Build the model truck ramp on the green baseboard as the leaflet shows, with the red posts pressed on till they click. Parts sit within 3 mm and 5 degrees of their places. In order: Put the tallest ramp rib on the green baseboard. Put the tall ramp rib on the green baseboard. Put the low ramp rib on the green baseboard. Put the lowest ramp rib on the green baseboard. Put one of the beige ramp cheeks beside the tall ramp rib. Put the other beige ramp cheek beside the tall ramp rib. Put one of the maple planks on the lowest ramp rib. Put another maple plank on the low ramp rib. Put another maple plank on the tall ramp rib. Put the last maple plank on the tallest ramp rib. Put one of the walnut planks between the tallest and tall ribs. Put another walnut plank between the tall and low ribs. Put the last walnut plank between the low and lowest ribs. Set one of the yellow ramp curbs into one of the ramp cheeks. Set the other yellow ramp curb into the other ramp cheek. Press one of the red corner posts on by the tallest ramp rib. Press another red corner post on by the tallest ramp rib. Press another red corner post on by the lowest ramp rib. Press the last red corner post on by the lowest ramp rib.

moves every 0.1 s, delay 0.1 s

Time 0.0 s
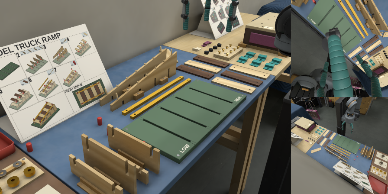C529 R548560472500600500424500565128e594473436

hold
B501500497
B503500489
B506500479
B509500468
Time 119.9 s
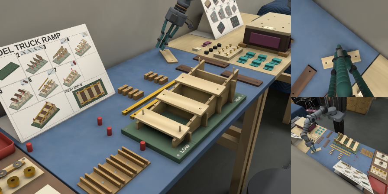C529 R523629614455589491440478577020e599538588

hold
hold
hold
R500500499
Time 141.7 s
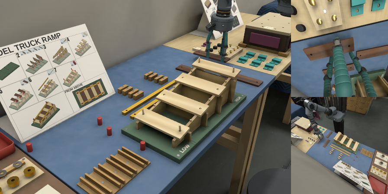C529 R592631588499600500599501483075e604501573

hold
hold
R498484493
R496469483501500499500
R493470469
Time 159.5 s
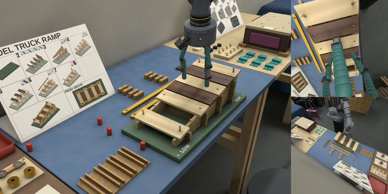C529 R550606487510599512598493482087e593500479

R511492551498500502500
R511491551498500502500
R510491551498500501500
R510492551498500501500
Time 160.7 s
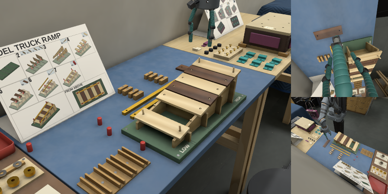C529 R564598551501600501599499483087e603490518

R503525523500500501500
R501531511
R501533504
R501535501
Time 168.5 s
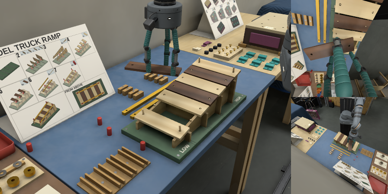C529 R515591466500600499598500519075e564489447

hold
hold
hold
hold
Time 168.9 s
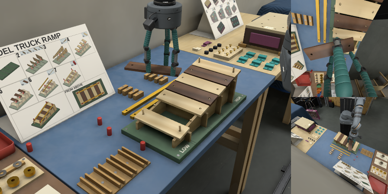C529 R515591465500600499598500519075e564489447

hold
hold
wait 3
R501500500
R501500501
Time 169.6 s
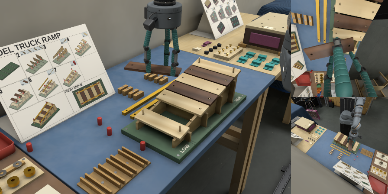C529 R515591465500600499598500519075e564489447

hold
hold
hold
R505511491502505499500
R510522481505509498500
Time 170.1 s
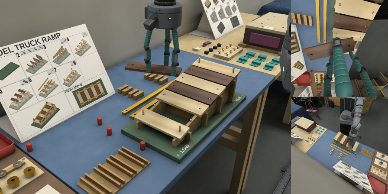C529 R515591465500600499598500519075e564488447

R513528475507511497500
R514530473507513497500
R515532473507513497500
R515531474506513497500
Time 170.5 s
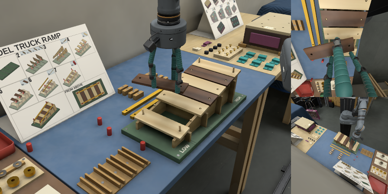C529 R521605454506599509600494499075e562494436

R514528476506512497500
R511525480505510497500
R507520488503506499500
R503514496501502500500
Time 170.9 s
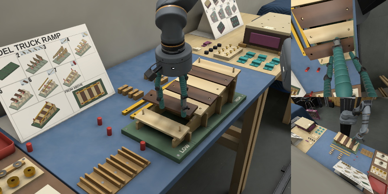C529 R526616445512598515598490483075e559500430

R502507500
hold
hold
hold
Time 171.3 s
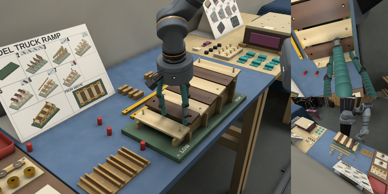C529 R527620444513598516598490481075e557503429

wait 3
R500501500
R501503500500501500500
R501504500
R501505500
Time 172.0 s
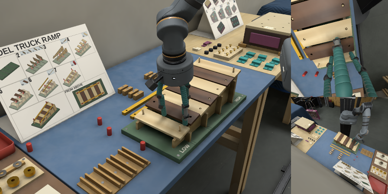C529 R527621444513598515598490481075e557503429

R500504500
R500502500
hold
hold
R500500500500500500514
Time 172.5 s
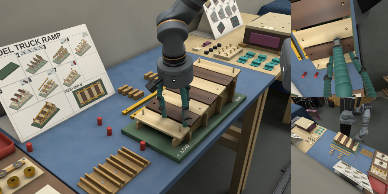C529 R527622444513598515598490481075e557504429

R500500500500500500512
hold
hold
hold
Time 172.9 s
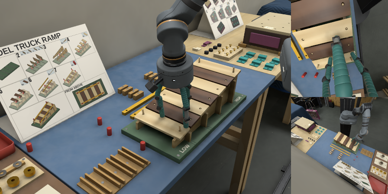C529 R527622444513598515598490481087e557504429

hold
R500496500
R499488498
R498485497
R498487498
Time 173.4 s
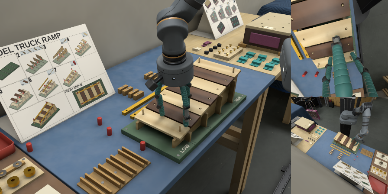C529 R527619444513598515598490481087e558501429

R499492499
hold
hold
hold
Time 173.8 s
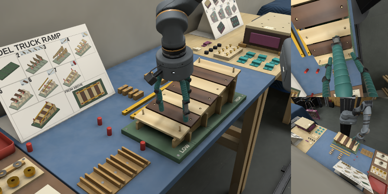C529 R527616443513598515598490481087e559500429

R498499509499494499460
R497497518498488499460
R496497525498485500460
R495496527498483500460
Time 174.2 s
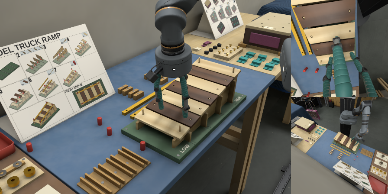C529 R526615450511598515599489496074e558499433

R494496527498482500461
R494496528497482500500
R494496529497482500500
R495496528498482500500
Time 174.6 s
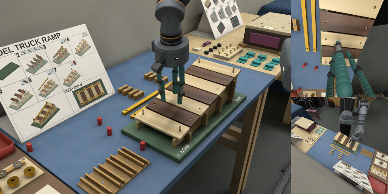C529 R523613461508599514597490520043e558497439

R495496527498482500500
R494495527498482499500e500498518
R494495529498482499500e499500519
R495496528497482500500
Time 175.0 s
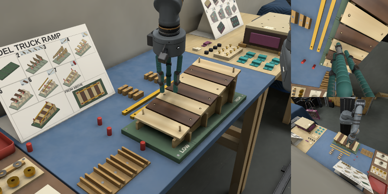C529 R521611473505599512588490547035e558496448

R495496528497481500500
R494496528498482500500
R494496528498482500500
R495496527497482500500
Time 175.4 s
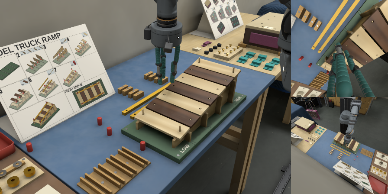C529 R519610485502600509572492569035e557495457

R495496528497482500500
R494496528498482500500
R495497526498481500500
R495499525497482500500
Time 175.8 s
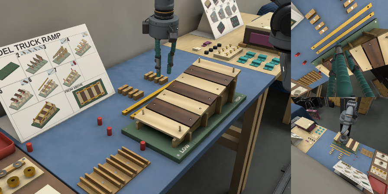C529 R517608498500600505550495587035e555495468

R496502523497482500500
R496505521498482500500
R496510518498486500500
R496516517499490500500
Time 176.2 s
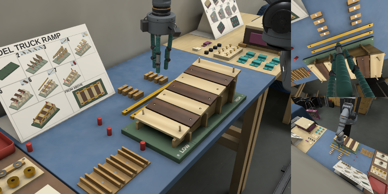C529 R515609507500600501525499597035e553497477

R497524513500495500500
R498531509
R499534504500500501500
R499533501
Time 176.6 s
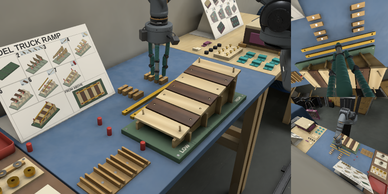C529 R515623512500600500518500598035e548507486

R500525501
R500517500
R500508500
hold
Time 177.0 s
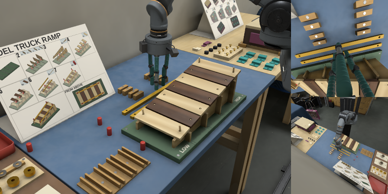C529 R514631513500600500518500598035e545512488

R500500500
hold
hold
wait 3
R501506497
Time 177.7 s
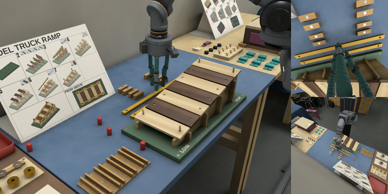C529 R514631513500600500518500598035e546512488

R501512495
R500514496
R500512499
R500510500
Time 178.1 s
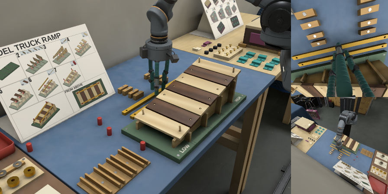C529 R515637511500600500518500598035e544515488

R500509500
R500506500
hold
hold
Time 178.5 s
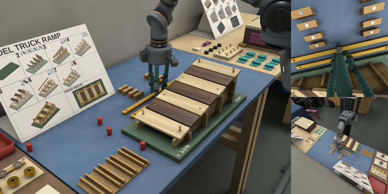C529 R515639511500600500518500598035e543517489

hold
R500500500500500500465
hold
hold
hold
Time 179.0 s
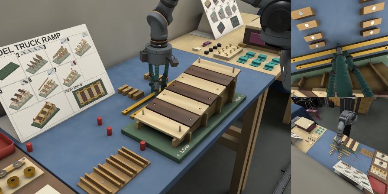C529 R515639511500600500518500598026e543517489

hold
hold
hold
hold
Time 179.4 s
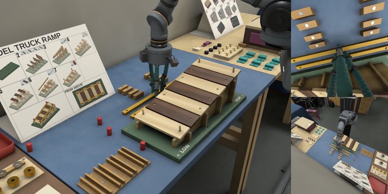C529 R515639511500600500518500598025e543517489

R500495500e503497497
R500485500e506492494
R500481500
R500484500
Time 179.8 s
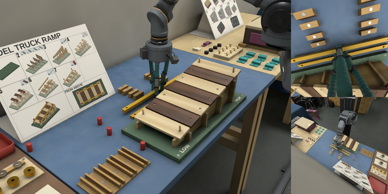C529 R515635511499600500518500598024e545516487

R500491500
R500496500
hold
hold
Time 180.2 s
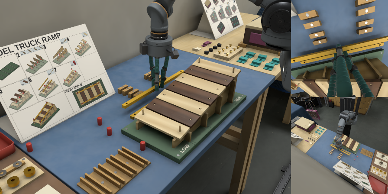C529 R515632511500600500518500598024e546512486

hold
R502483495501500499500
R506466487502500499500
R512461475504500497500
R516465465505500494500
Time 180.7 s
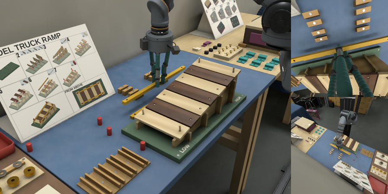C529 R516622508500600502518498598024e550503478

R516468462505500493500
R517471462505500493500
R518475463505500493500
R517482467505500494500
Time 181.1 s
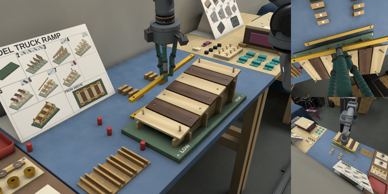C529 R522610493508599509518490598024e555495465

R511497479503500496500
R506510492
R502510500500500499500
R501504501
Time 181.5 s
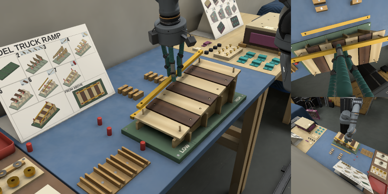C529 R527607483513598514517484597024e557492456

hold
hold
hold
hold
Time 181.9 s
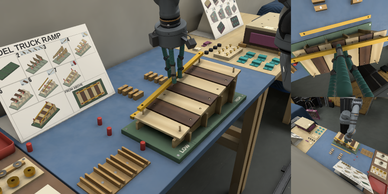C529 R528608484513598514517483597024e556493456

hold
hold
R499501500
R499502501
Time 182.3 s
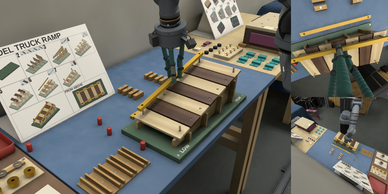C529 R527608484513598514517484597024e556493456

R500502501
R500502501
R501504501
R501505501
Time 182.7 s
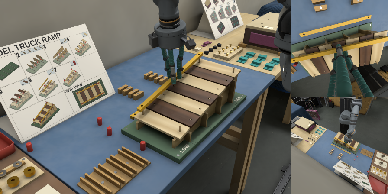C529 R527609484513598514517484597024e556494457

R501505501
R500504500
R500502500
hold
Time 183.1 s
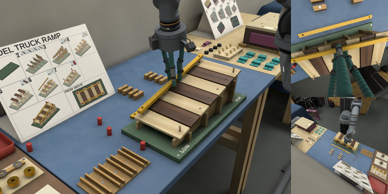C529 R528611484514598514517484597024e555495457

hold
R500504501
R501509502
R501510502
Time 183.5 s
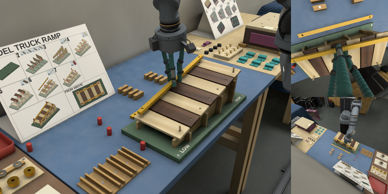C529 R528613485514598514517483597024e555495457

R500507501
R500503501
hold
hold
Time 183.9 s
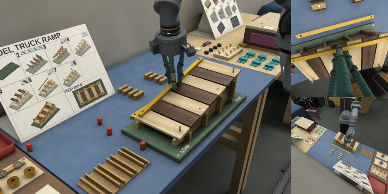C529 R528615485513598514517483597024e553497458

R500501501500500499515
R500501500500500499511
R500501500500500500500
R500500500
